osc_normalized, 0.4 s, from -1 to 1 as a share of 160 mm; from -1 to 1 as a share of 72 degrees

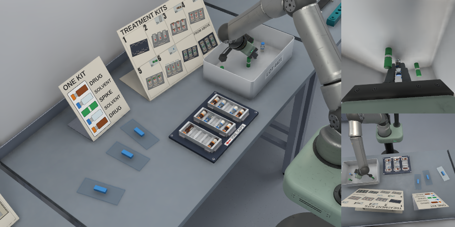R 548 -269 39, -15 -61 -78, 97 -24 0, 15. Camera -238 1083 1312, 48 -50 -72, -77 -64 -6

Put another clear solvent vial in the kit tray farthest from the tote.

[-0.035, 0.182, 0.496, 0.074, -0.041, -0.151, 0.81]
